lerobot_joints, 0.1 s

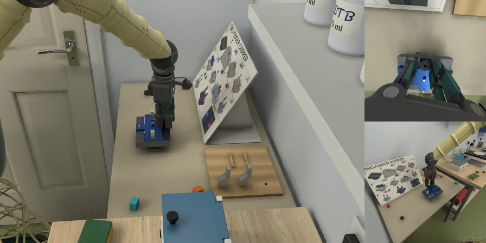R joints 139 7 31 104 -35 -47 66, 710 -9 36, 0 0 -100, -34 -94 0, 31. Torso joints 555. Camera 578 -1078 774, 14 81 -57, 98 -18 0
{"j1.pos": 138.5, "j2.pos": 6.9, "j3.pos": 31.5, "j4.pos": 103.5, "j5.pos": -34.9, "j6.pos": -47.1, "j7.pos": 65.9, "grip.pos": 27, "t1.pos": 555.3}

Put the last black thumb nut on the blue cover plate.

{"j1.pos": 138.9, "j2.pos": 7.0, "j3.pos": 31.8, "j4.pos": 103.4, "j5.pos": -34.8, "j6.pos": -47.6, "j7.pos": 65.5, "grip.pos": 27, "t1.pos": 555.3}
